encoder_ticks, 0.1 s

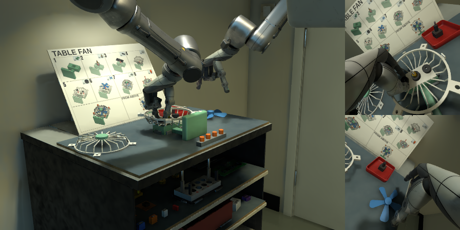R joints 78 60 -120 103 17 -34 107, 662 -260 113, 0 0 -100, 99 13 0, 73, tips 9 -10 133, 16 112 134, 7 47 80, -11 44 71. L joints 74 25 -109 97 31 -72 124, 624 6 60, 0 1 -100, -98 -20 0, 7, tips 16 -33 134, 17 -64 135, 7 -47 74, -11 -44 66. Torso joints 834. Camera -245 675 346, 75 -62 -25, -64 -77 -2
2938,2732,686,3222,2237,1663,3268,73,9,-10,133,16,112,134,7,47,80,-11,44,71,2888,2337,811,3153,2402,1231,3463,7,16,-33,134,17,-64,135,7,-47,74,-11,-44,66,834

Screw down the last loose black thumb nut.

2937,2731,686,3221,2236,1664,3268,74,9,-10,132,16,112,134,7,47,80,-11,44,71,2909,2411,749,3162,2269,1504,3271,0,17,-48,130,19,-52,130,7,-47,71,-11,-45,63,834
